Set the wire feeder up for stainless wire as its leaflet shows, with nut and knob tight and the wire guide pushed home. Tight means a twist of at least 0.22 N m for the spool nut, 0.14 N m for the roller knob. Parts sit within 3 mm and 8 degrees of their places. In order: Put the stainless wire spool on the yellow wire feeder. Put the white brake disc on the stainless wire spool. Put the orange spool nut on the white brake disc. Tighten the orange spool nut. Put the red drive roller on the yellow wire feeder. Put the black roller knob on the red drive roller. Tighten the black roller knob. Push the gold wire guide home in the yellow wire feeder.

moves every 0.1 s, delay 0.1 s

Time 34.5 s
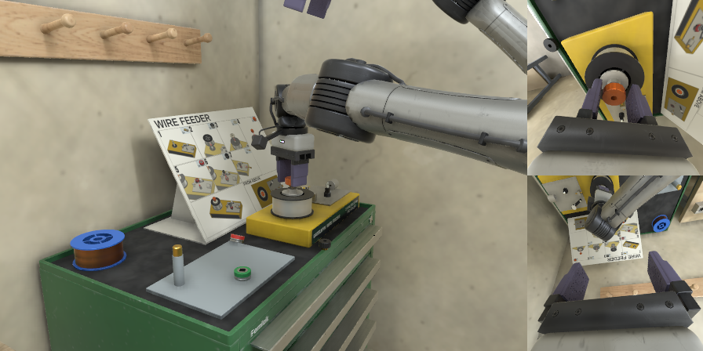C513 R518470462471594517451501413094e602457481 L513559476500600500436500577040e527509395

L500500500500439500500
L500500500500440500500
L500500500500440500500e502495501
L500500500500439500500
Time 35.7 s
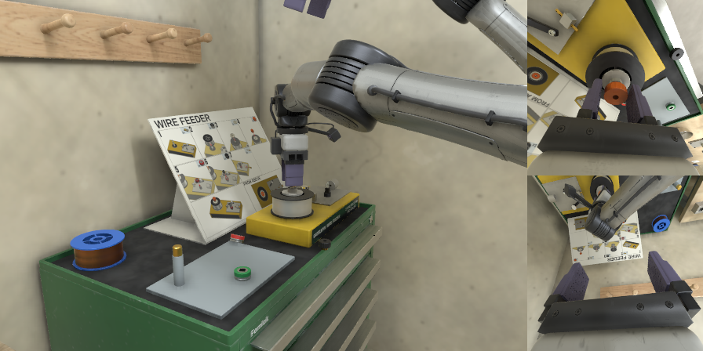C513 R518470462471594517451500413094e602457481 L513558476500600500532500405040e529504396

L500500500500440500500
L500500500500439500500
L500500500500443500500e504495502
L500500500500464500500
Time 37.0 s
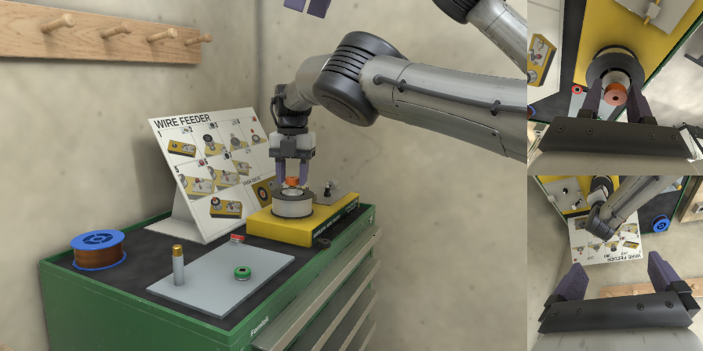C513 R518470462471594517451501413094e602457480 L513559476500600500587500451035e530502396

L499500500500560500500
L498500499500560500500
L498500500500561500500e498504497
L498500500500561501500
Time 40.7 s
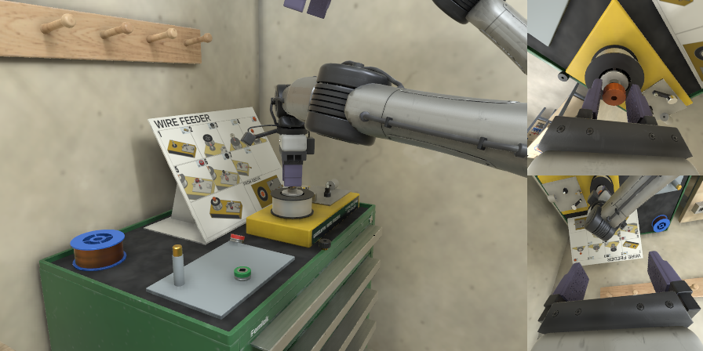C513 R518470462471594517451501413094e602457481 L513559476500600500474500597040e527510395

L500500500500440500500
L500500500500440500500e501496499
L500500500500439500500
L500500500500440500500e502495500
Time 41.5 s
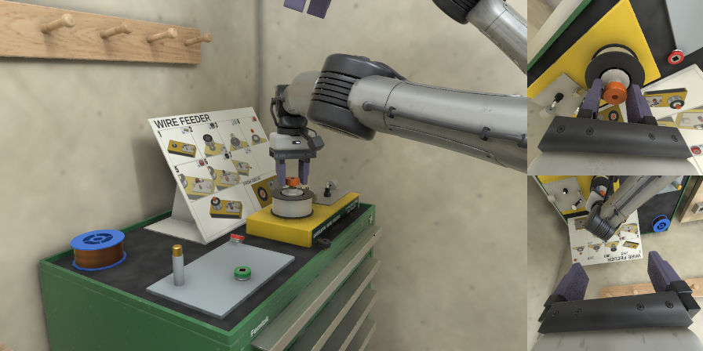C513 R518470462471594517451501413094e602457480 L513559476500600500406500466040e528507396

L500499500500439500500
L500500500500439500500e502496500
L500500499500439500500
L500500500501439500500e501494501
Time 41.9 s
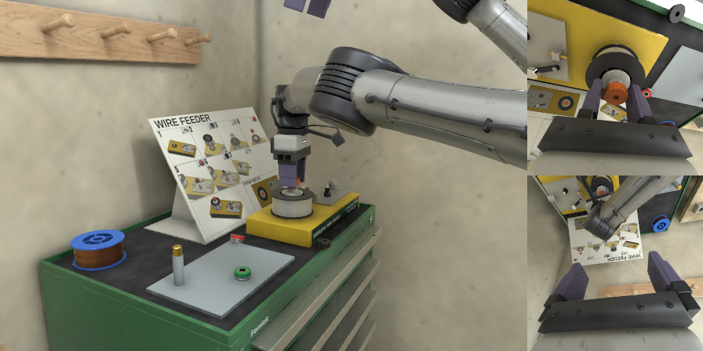C513 R518470462471594517451501413094e602457481 L513559476500600500467499405040e529506396

L500500500501440500500
L500500500500440500500e503495501
L500500500500439500500
L500500500500440500500e504494501
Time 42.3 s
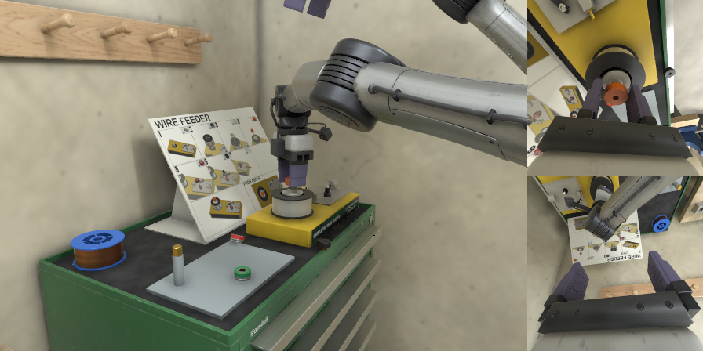C513 R518470462471594517451501413094e602457481 L513559476500600500562500422040e530503396

L500500500500440500500
L500499500500444500500
L500500500500464500500
L500500500500486500500
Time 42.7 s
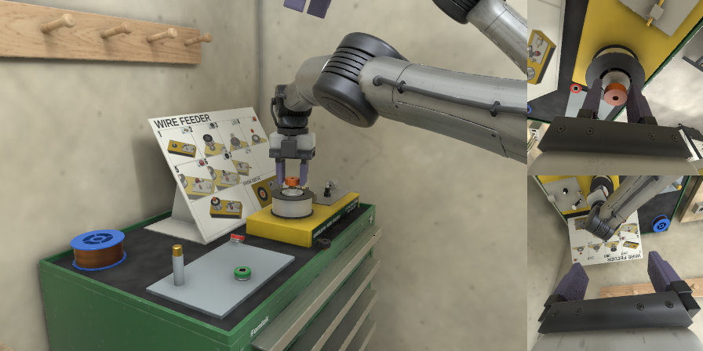C513 R518470462471594517451501413094e602457480 L513559476500600500598500481040e531502397

L500500500
hold
L500500500500501500483
hold
L500500500500506500500
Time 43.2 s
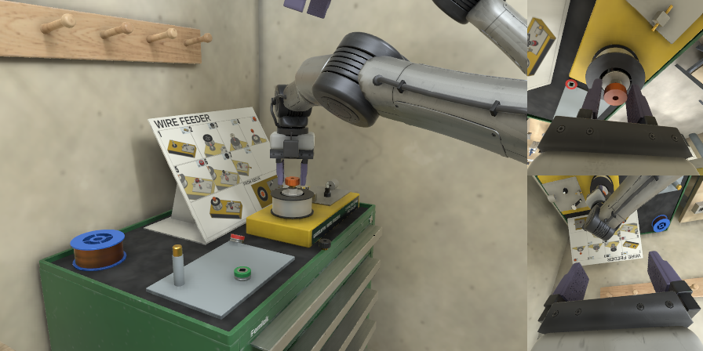C513 R518470462471594517451501413094e602457480 L513559476500600500599500485040e531502397

L500500500500526500500e499501500
L499500500500547500500
L499500500500558500500e498503499
L499500500500560500500
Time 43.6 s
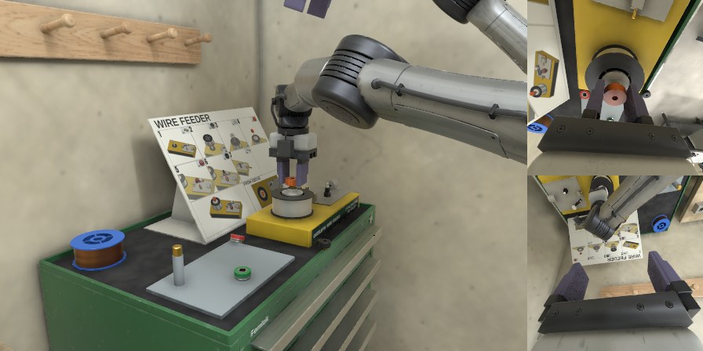C513 R518470462471594517451501413094e602457481 L514559476500600500575500434033e530503396

L498500500500561500500
L498500500500561500500e497505499
L498500500500561500500
L498500501500561500500e499504500
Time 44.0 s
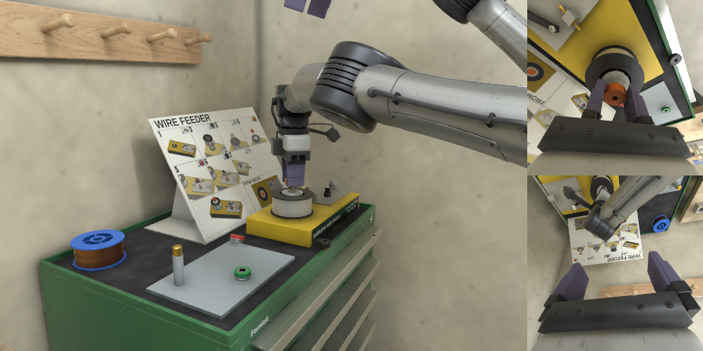C513 R518470462471594517451501413094e602457481 L514559475500600500495500400033e529505396

L498500501500560500500
L498500501500561500500
L498500501500560500500e499505500
L498500501500560500500
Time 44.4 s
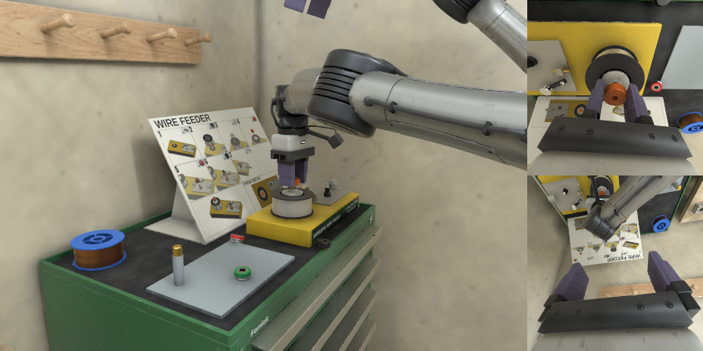C513 R518470462471594517451500413094e602457481 L514559475500600500419500441033e528506395

L498500502501560500500e500502500
L499500502501561500500
L499500502501561500500
L499500502501560500500
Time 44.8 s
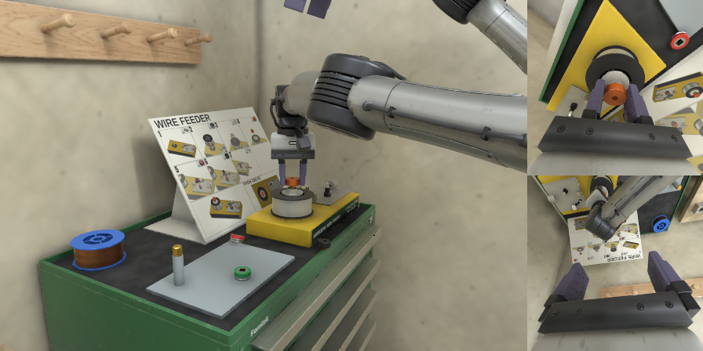C513 R518470462471594517451500413094e602457481 L513559475500600500401500514033e528507395

L499500502501561500500e500501500
L499500502501561500500
L500500502500560500500
L500500501500561500500
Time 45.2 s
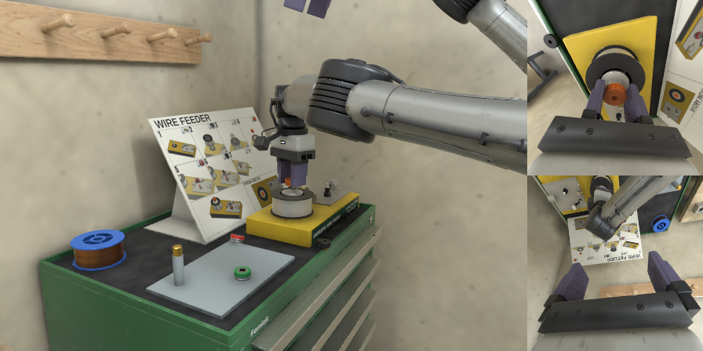C513 R518470462471594517451500413094e602457481 L513559475500600500458500591033e527509395

L500500501501561500500e498503500
L500500501501561500500
L500500501501561500500e499501499
L500500501501561500500
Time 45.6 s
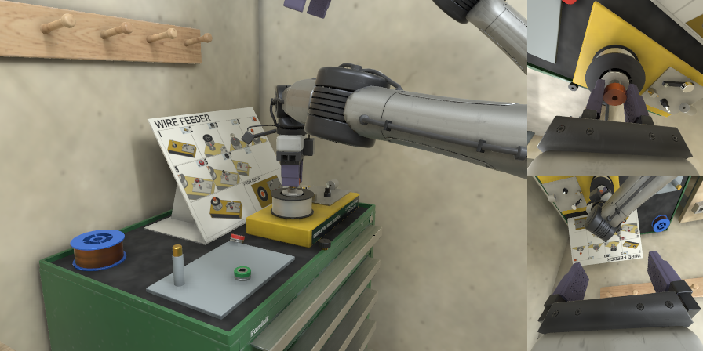C513 R518470462471594517451501413094e602457481 L513559476500600500544500590033e527511395

L500501500501561500500
L500500500500556500500e499502498
L500500500500536500500
L500500500500514500500
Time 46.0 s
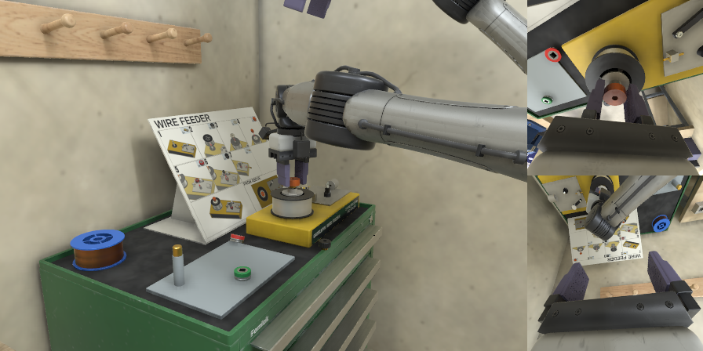C513 R518470462471594517451501413094e602457481 L513559476500600500592500539033e527512395

hold
hold
L499500500500499500510
L499500500500494500507
L499500500500474500500
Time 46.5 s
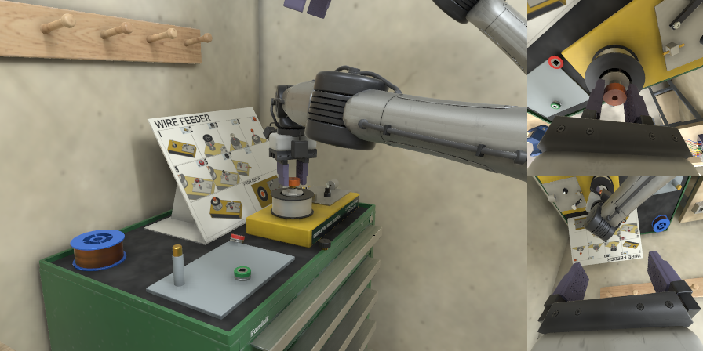C513 R518470462471594517451501413094e602457481 L513559476500600500594500534033e527512395

L499500500500452500500e501497500
L500500500500441500500
L501500500500439500500e501496500
L501500500500439500500
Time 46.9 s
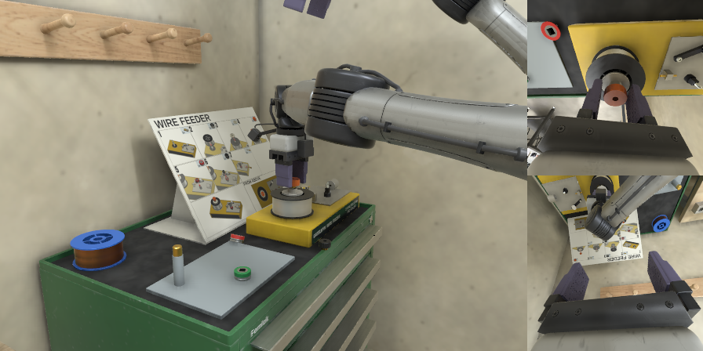C513 R518470462471594517451500413094e602457481 L513559476500600500560500580040e527511395

L500500500500440500500
L500500500500440500500e501496500
L500500500500439500500
L500500500500439500500
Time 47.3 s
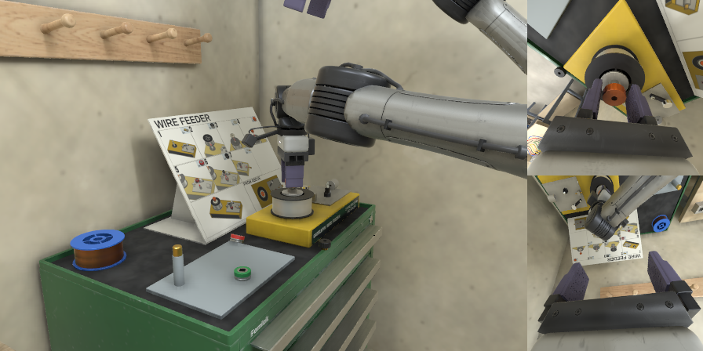C513 R518470462471594517451501413094e602457481 L513559476500600500476500597040e527510395

L500501500500440500500e501497499
L500500500500440500500
L500499500500439500500
L500500500500439500500e502495501
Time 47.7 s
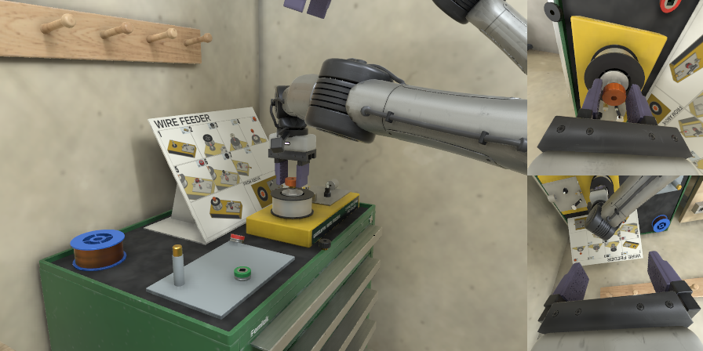C513 R518470462471594517451500413094e602457481 L513559476500600500409500542040e527509395

L500500500500439500500
L500499500500439500500
L500500500500439500500e502495500
L500500500500439500500
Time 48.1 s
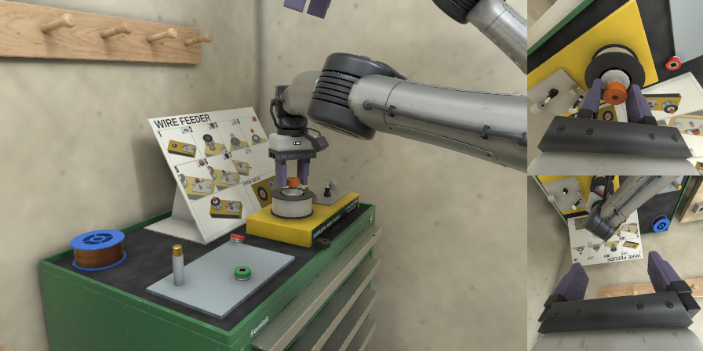C513 R518470462471594517451501413094e602457481 L513559476500600500410500456040e528507396

L500500500500440500500
L500500500500440500500e502496500
L500500500500440500500
L500500500500440500500
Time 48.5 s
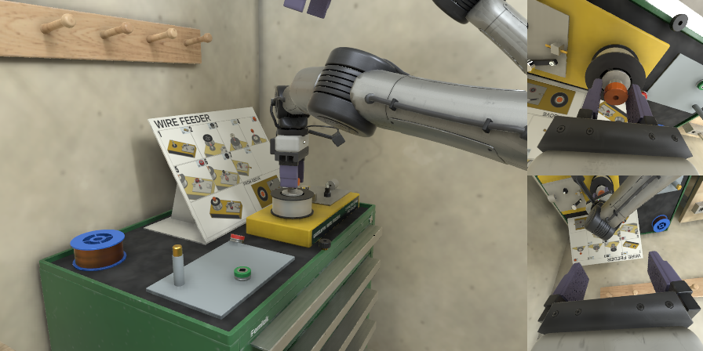C513 R518470462471594517451501413094e602457481 L513559476500600500478500402040e529505396

L500500500500439500500e503494500
L500499500500439500500
L500499500500439500500
L500500500500440500500e503495500
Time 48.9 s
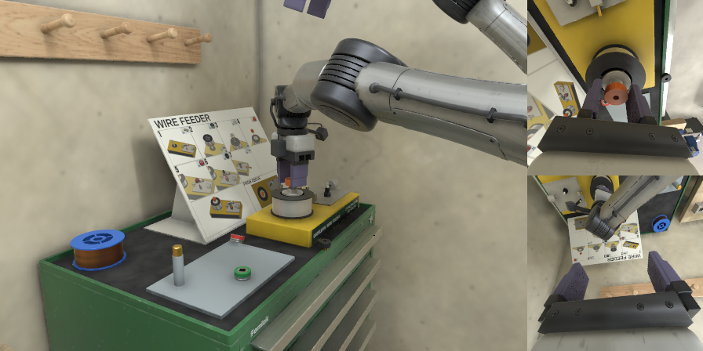C513 R518470462471594517451501413094e602457481 L513559476500600500562500422040e530503396

L500500500500444500500
L500500500500464500500
L500500500500486500500
hold
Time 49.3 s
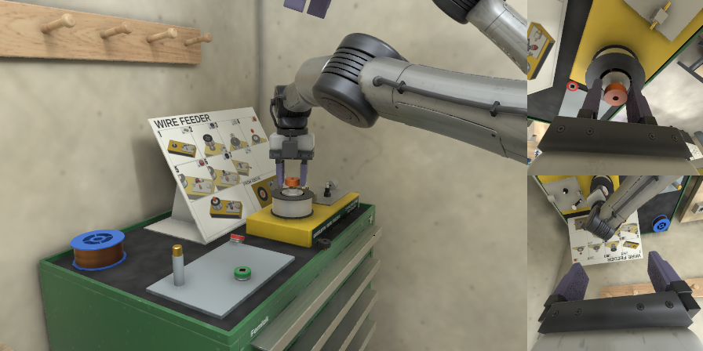C513 R518470462471594517451501413094e602457481 L513559476501600500599499484040e531502397

L500500500
L500500500500501500483
hold
L500500500500506500500
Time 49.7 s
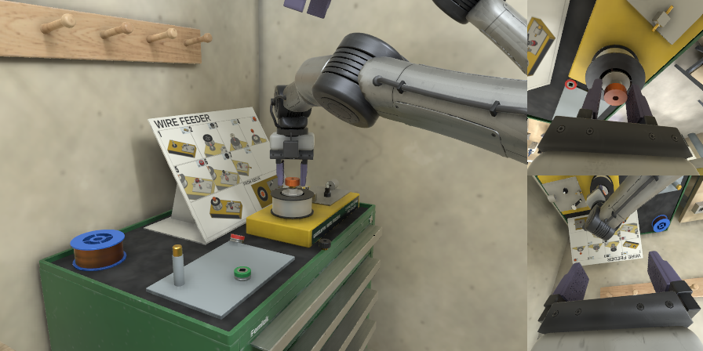C513 R518470462471594517451501413094e602457481 L513559476500600500599500486040e531502397

L500500500500526500500
L499501500501548501500e497501499
L499501500501559500500
L499501500500560500500
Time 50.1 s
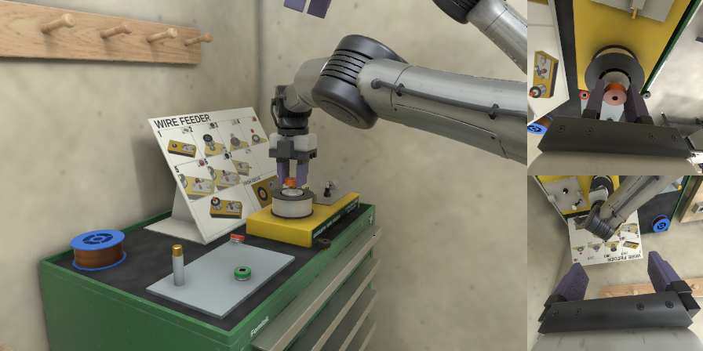C513 R518470462471594517451501413094e602457481 L514559476501600500575500434033e530503396

L498501500500561501500e498504499
L498501500500561500500
L498501500500561500500
L498501501500560500500e499505499
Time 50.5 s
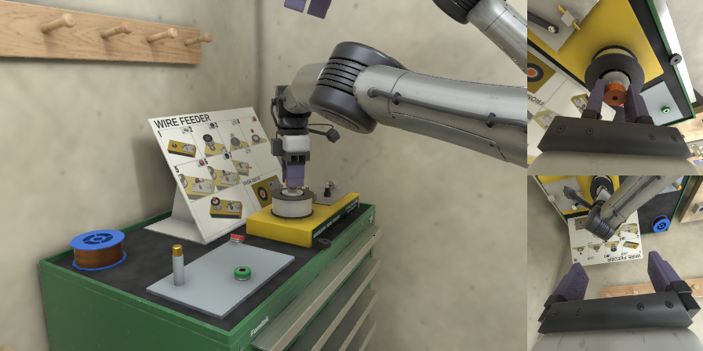C513 R518470462471594517451501413094e602457481 L514559475501600500496500400033e529505396

L498501501501561500500
L498501501501561500500
L498501501501561500500e498505499
L498501501501560500500
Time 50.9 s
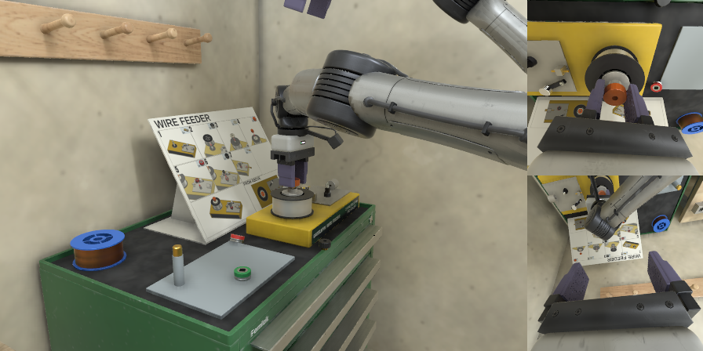C513 R518470462471594517451500413094e602457481 L514559475500600499427500432033e528506396

L498501502501560500500
L499501502501561500500e499504500
L499501502501561500500
L499501502501561500500
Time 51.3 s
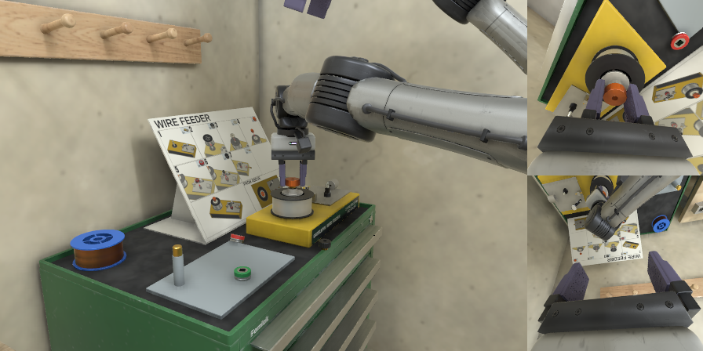C513 R518470462471594517451500413094e602457481 L513559475500600500403500525033e527508395

L499501502501561500500e499503500
L499501502500560500500
L500501502500561500500
L500501501500561500500e500502500
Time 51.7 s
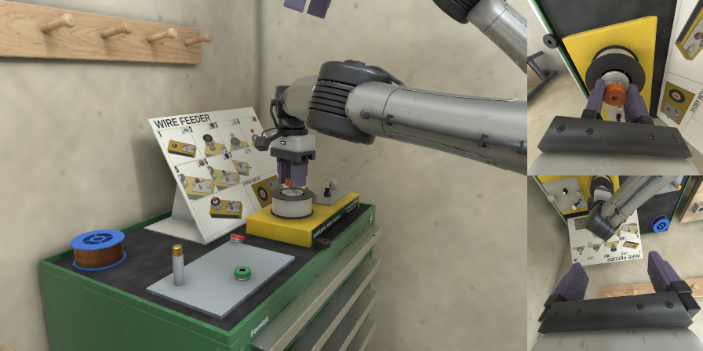C513 R518470462471594517451500413094e602457481 L513559475500600500448500585033e527509395

L500501501500561500500
L500501501500561500500
L500501501500561500500e500503500
L500501501500561500500
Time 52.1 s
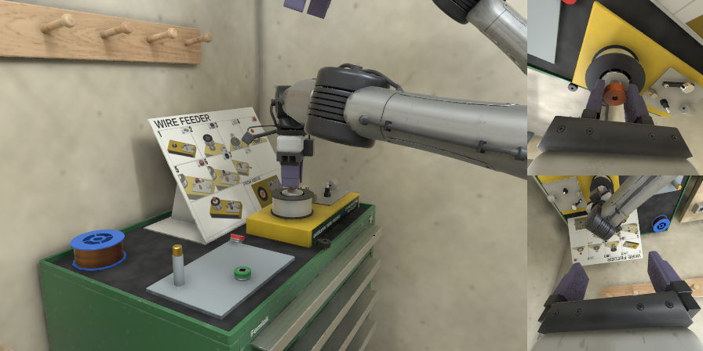C513 R518470462471594517451501413094e602457481 L513559476500600500534500594033e527511395

L500501500500561500500
L500501500500557500500e499503500
L500501500500536500500
hold
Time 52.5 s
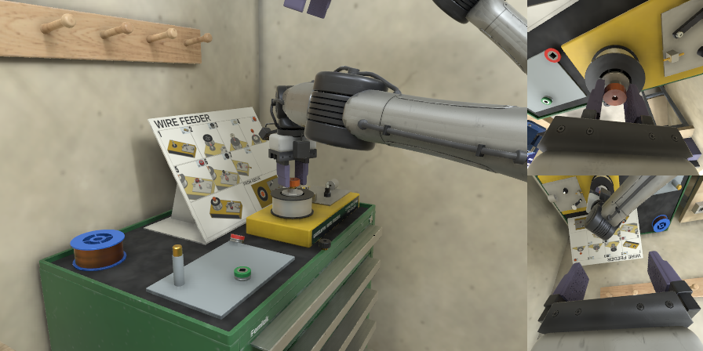C513 R518470462471594517451501413094e602457481 L513559476500600500592500538033e526512395

hold
hold
L499500500500499500510
L499500500500494500507
L499500500500474500500
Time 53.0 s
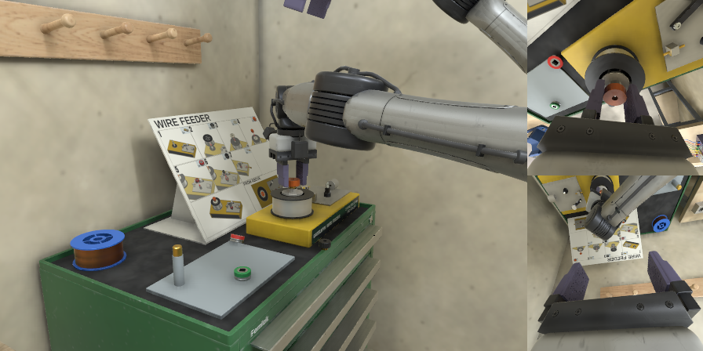C513 R518470462471594517451501413094e602457481 L513559476500600500594500535033e527512395

L500500500500453500500e501497500
L501500500500443500500
L501500500500441500500
L500500500500441500500e501496500
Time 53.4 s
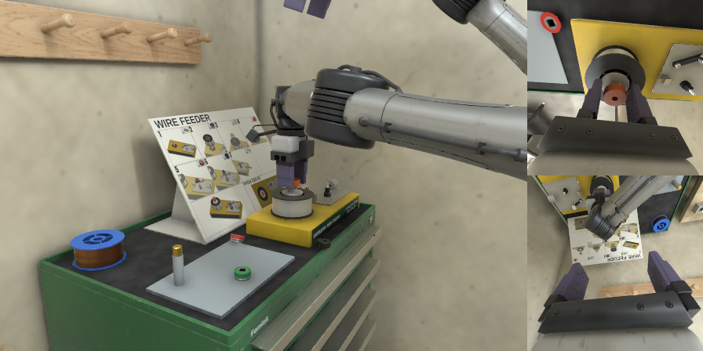C513 R518470462471594517451501413094e602457480 L513559476500600500542500591040e527511395

L500500500500441500500
L500499500500441500500
L500501500500441500500e501498499
L500500500500440500500
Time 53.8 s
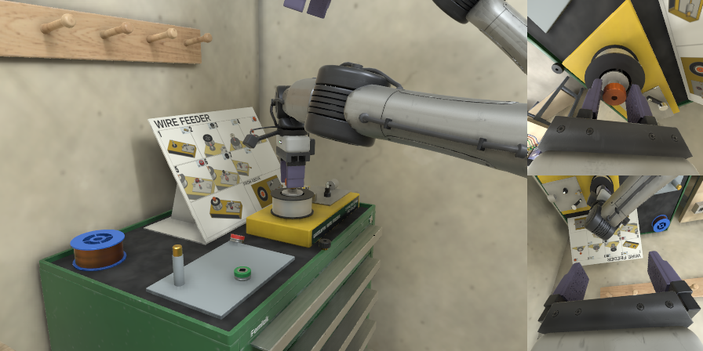C513 R518470462471594517451501413094e602457481 L513560476500600500458500591040e527510395

L500500500500441500500e502494500
L500500500500441500500
L500500500500441500500
L501500500500441500500
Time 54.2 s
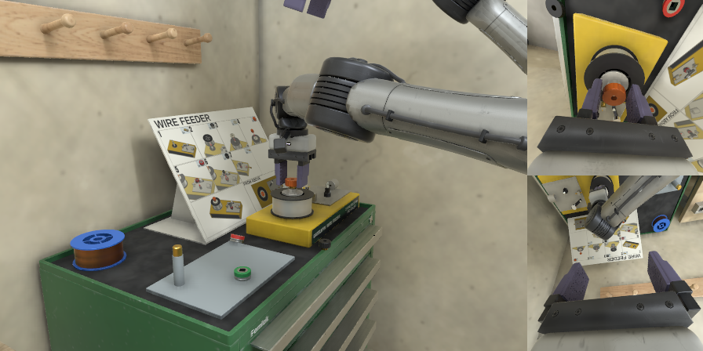C513 R518470462471594517451501413094e602457481 L513560476500600500407500537040e527508395

L500500500500441500500e502495500
L500500500500441500500
L500499500500440500500
L500500500500441500500e502496500
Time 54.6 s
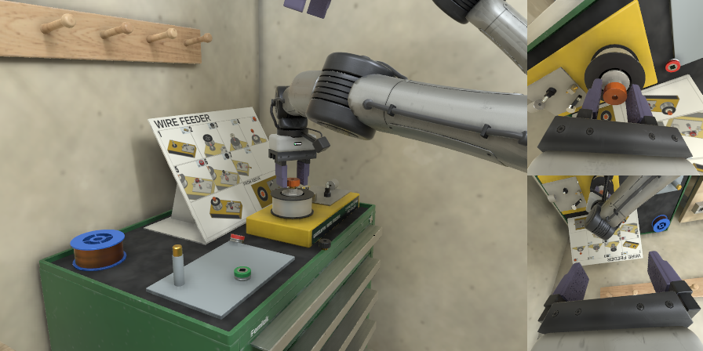C513 R518470462471594517451501413094e602457481 L513560476500600500412500453040e528507396

L500500500500441500500
L499500500500441500500
L499500500500441500500e502496500
L500500500500441500500
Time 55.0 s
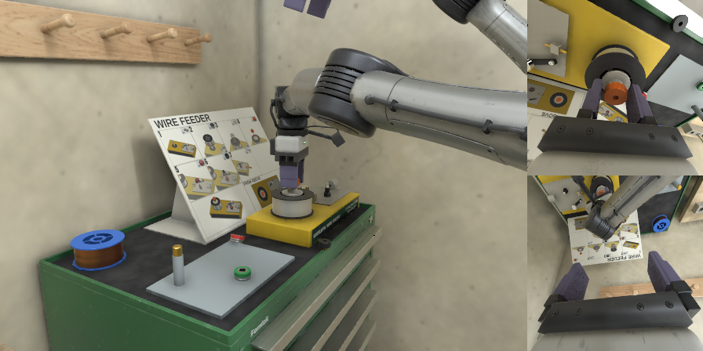C513 R518470462471594517451500413094e602457481 L513560476500600500489500401040e529506396

L501499500500441500500
L500500500500441500500e502495499
L500500500500445500500
L500500500500465500500
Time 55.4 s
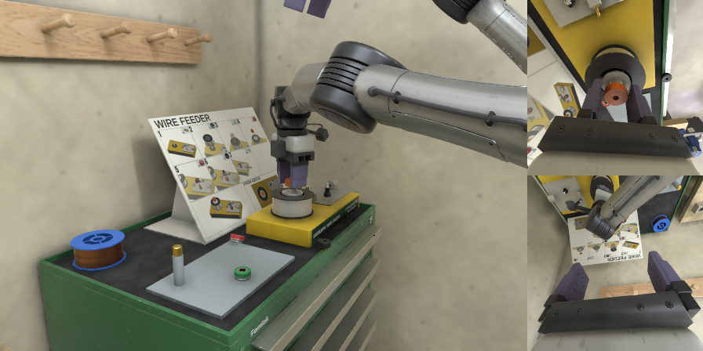C513 R518470462471594517451501413094e602457481 L513559476500600500567500426040e530504396

L500500500500487500500
hold
hold
L500500500500501500483
L500500500500505500500
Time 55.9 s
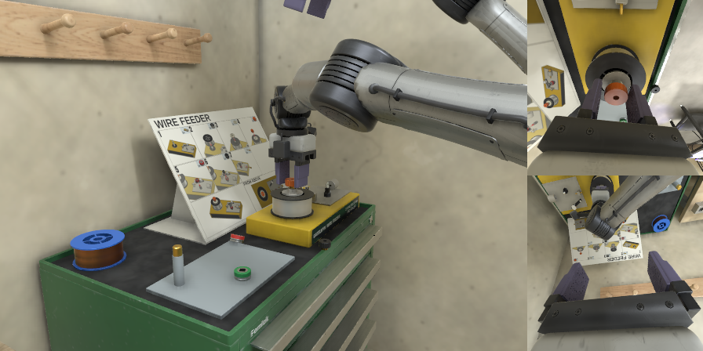C513 R518470462471594517451501413094e602457481 L513559476500600500576500435040e530504396

L500500500500524500500
L500501500500544500500e499502498
L500501500500554500500
L500500501501556500500
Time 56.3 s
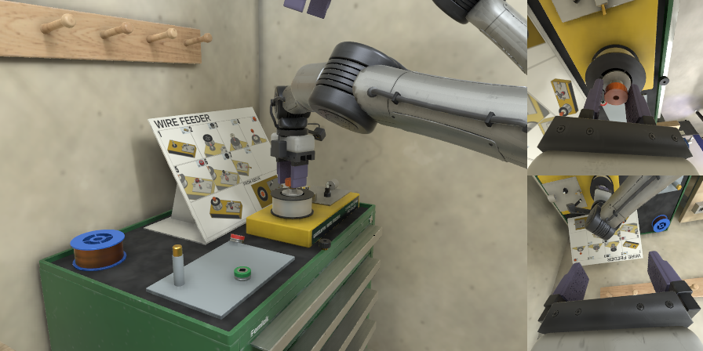C513 R518470462471594517451501413094e602457481 L513560476501600500550499413034e529504396

L500500501501556500500e498502499
L500500501501556500500
L500500501500556500500
L499500501500556500500
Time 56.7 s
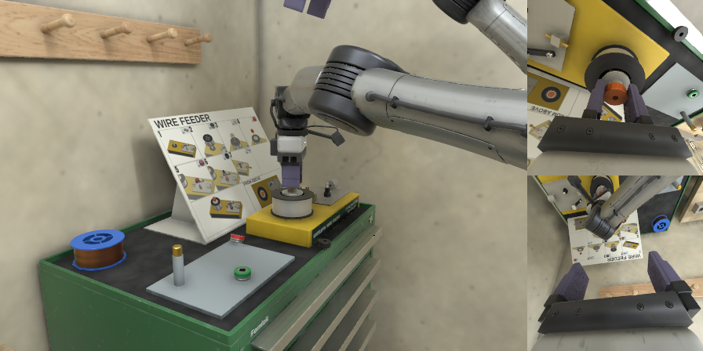C513 R518470462471594517451500413094e602457481 L513560476500600500471500404032e529506396

L499500501500555500500e500502499
L499500500500555500500
L499500500500556500500
L499500500500556500500e499502499
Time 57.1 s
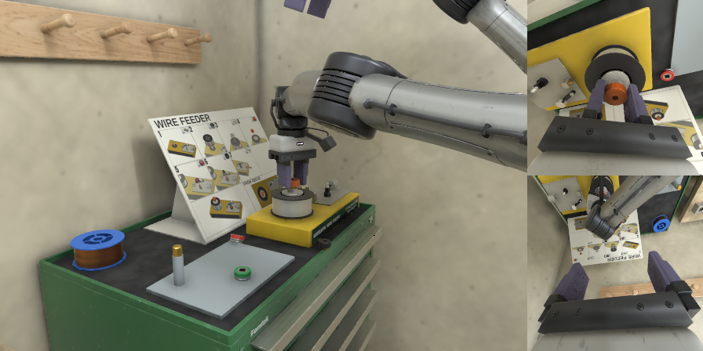C513 R518470462471594517451501413094e602457481 L513560476500600500406500465032e528508395

L499500500500556500500
L499500500500555500500
L499500500500549500500
L499500500500541500500e500500501
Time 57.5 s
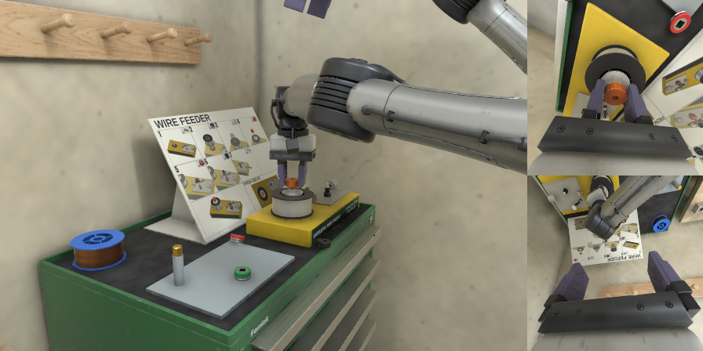C513 R518470462471594517451501413094e602457481 L513560476500600500410500544032e527509395

L499500500500531500500
L499500500500522500500
L499500500500512500500
hold
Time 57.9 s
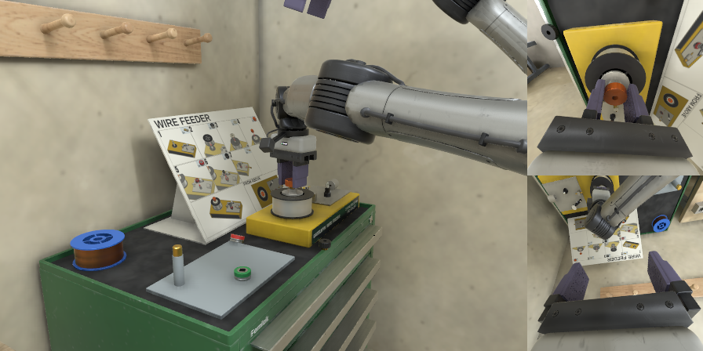C513 R518470462471594517451501413094e602457481 L513560476500600500433500574032e527509395

hold
L499500500500514500500
L499500500500528500500
L499500500500537500500
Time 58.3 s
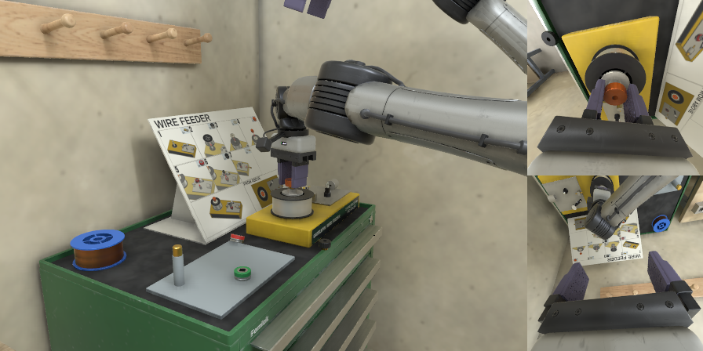C513 R518470462471594517451501413094e602457481 L513560476500600500441500581032e527509395

L499500501500538500500
L499500501500526500500
Le502496501
L499500501500503500500
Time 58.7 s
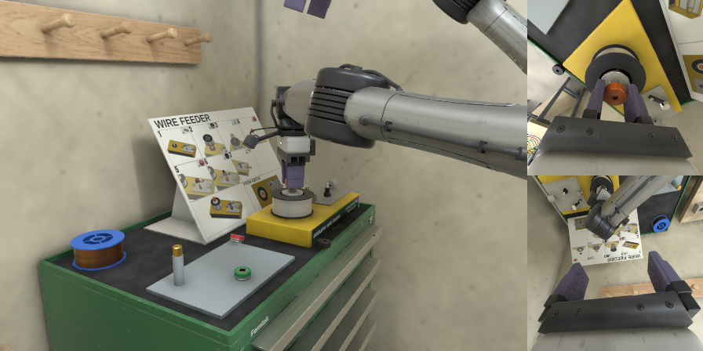C513 R518470462471594517451501413094e602457481 L514560475500600500485500599032e527510395

hold
hold
L499500501500501500510
hold
hold
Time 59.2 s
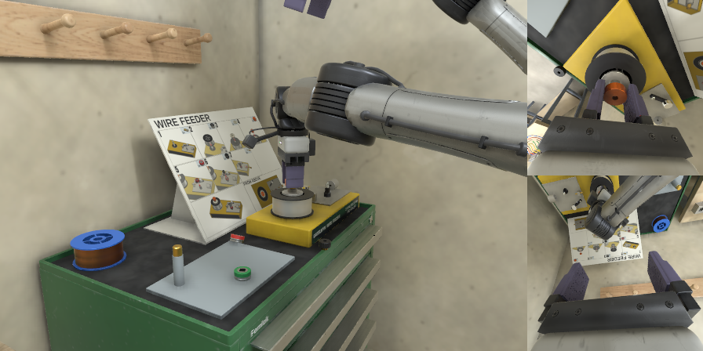C513 R518470462471594517451500413094e602457481 L514560475501600500486500599032e527510395

hold
hold
hold
L500500499
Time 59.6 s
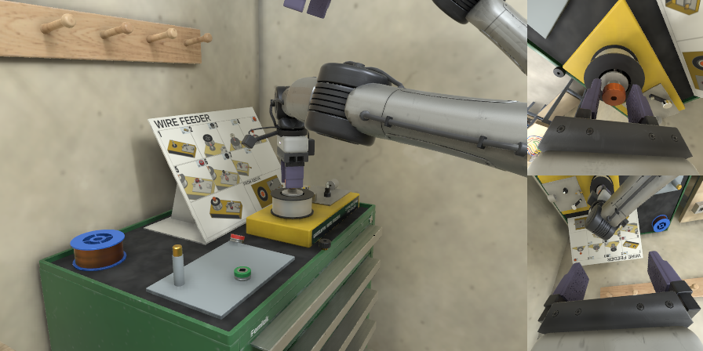C513 R518470462471594517451501413094e602457481 L513560476500600500486500599042e527510395

hold
hold
hold
L499490500500499501500
L495482498500495501500
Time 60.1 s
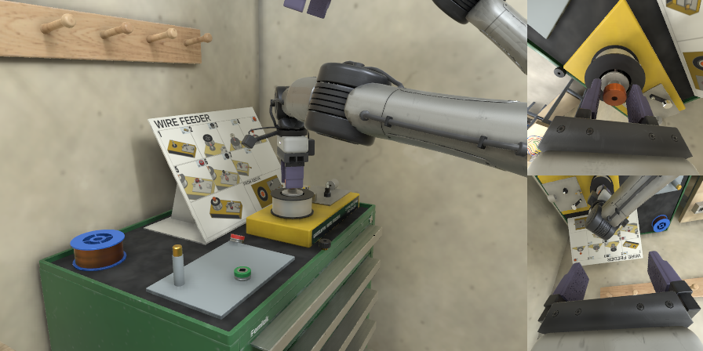C513 R518470462471594517451501413094e602457481 L513559476500600500486500599042e527509395

L485485494500486502500
L474496489500475504500
L465506485499466505500
L460512482499459506500
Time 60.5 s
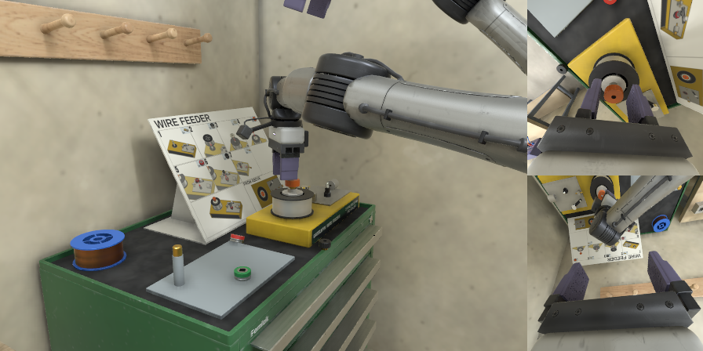C513 R518470462471594517451501413094e602457481 L507555473497600500467499594042e526507393

L459517481498457506500
L460519482497458506500
L469524486496466505500
L479527490497476503500
